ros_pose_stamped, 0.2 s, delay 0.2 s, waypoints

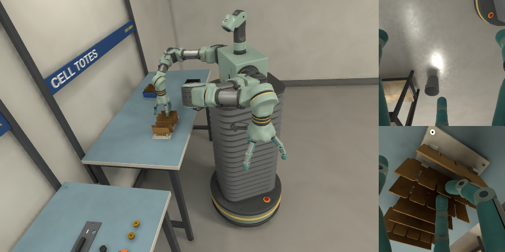R 467 -206 72, 0 0 -100, -90 44 0, 57, tips 0 -82 147, 12 7 147, -12 7 147. L 195 577 302, 0 0 -100, 0 -100 0, 142, tips 0 82 147, 71 -41 147, -71 -41 147. Base. Camera 506 1155 934, -10 -80 -59, -96 23 -14
right_pose: {position: {x: 0.4670, y: -0.2061, z: 0.0716}, orientation: {x: 0.531, y: -0.847, z: 0.001, w: 0.000}}
right_gripper: {position: 0.0575}
right_thumb: {thumb_x: 0.0000, thumb_y: -0.0822, thumb_z: 0.1465}
right_index: {index_x: 0.0122, index_y: 0.0070, index_z: 0.1466}
right_middle: {middle_x: -0.0121, middle_y: 0.0069, middle_z: 0.1466}
left_pose: {position: {x: 0.1952, y: 0.5773, z: 0.3018}, orientation: {x: -1.000, y: 0.000, z: 0.001, w: 0.000}}
left_gripper: {position: 0.1421}
left_thumb: {thumb_x: 0.0000, thumb_y: 0.0820, thumb_z: 0.1466}
left_index: {index_x: 0.0711, index_y: -0.0411, index_z: 0.1465}
left_middle: {middle_x: -0.0711, middle_y: -0.0410, middle_z: 0.1465}
base: {forward: 0.0000, left: 0.0000, turn_left: 0.000}

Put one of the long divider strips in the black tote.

right_pose: {position: {x: 0.4664, y: -0.2057, z: 0.0717}, orientation: {x: 0.530, y: -0.848, z: -0.001, w: 0.002}}
right_gripper: {position: 0.0334}
right_thumb: {thumb_x: 0.0000, thumb_y: -0.0818, thumb_z: 0.1467}
right_index: {index_x: -0.0008, index_y: 0.0000, index_z: 0.1404}
right_middle: {middle_x: 0.0009, middle_y: -0.0001, middle_z: 0.1404}
left_pose: {position: {x: 0.1951, y: 0.5774, z: 0.3017}, orientation: {x: -1.000, y: 0.000, z: 0.000, w: 0.000}}
base: {forward: 0.0007, left: 0.0005, turn_left: 0.001}
